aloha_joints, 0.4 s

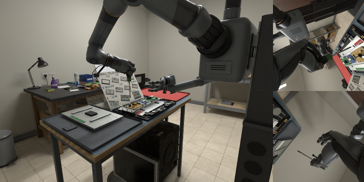R joints 25 42 -59 103 -35 35 -15, 439 104 193, 56 83 -2, -83 56 -1, 72, tips 17 4 124, 28 92 125, 6 94 125, -17 93 121. L joints 121 78 -145 91 -164 -83 161, 493 224 290, 40 -83 -38, 91 41 6, 22, tips 17 -26 124, 25 -64 124, 6 -66 124, -14 -61 121. Torso joints 740. Base. Camera -131 809 370, 67 -71 -22, -73 -69 -1
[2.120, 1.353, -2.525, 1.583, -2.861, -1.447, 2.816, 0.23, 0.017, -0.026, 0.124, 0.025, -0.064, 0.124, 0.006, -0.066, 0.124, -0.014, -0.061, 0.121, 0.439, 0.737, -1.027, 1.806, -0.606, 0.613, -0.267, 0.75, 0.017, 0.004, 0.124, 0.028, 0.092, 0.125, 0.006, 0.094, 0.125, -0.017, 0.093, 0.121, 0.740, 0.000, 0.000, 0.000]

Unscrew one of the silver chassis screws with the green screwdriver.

[2.121, 1.353, -2.525, 1.584, -2.861, -1.447, 2.816, 0.07, 0.015, -0.032, 0.122, 0.026, -0.063, 0.124, 0.006, -0.062, 0.123, -0.014, -0.059, 0.120, 0.590, 0.578, -1.098, 1.624, -0.617, 0.570, -0.223, 0.39, 0.017, 0.023, 0.124, 0.026, 0.076, 0.125, 0.006, 0.074, 0.125, -0.015, 0.073, 0.121, 0.740, 0.000, 0.000, 0.001]
